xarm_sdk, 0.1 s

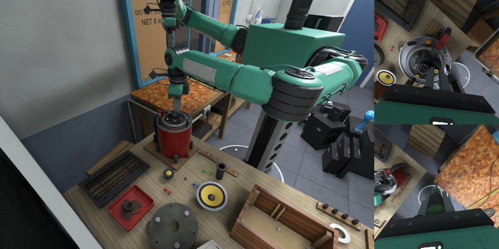R 499 -296 401, 0 0 -100, -26 -97 0, 29. L 581 -31 221, 1 0 -100, -62 -79 0, 12. Base. Camera 837 516 602, -39 -69 -61, -88 46 4
right.set_servo_cartesian([499.3, -295.8, 401.3, 179.7, 0.1, -14.8])
right.set_gripper_position(224)
left.set_servo_cartesian([581.0, -30.7, 221.1, -179.8, -0.2, -38.0])
left.set_gripper_position(95)
base.move(0.0, 0.0, 0.0)

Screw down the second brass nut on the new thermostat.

right.set_servo_cartesian([498.8, -296.0, 401.7, 179.7, 0.1, -14.8])
right.set_gripper_position(0)
left.set_servo_cartesian([581.0, -31.3, 230.9, -179.7, -0.2, -21.8])
base.move(0.1, -0.1, 0.0)
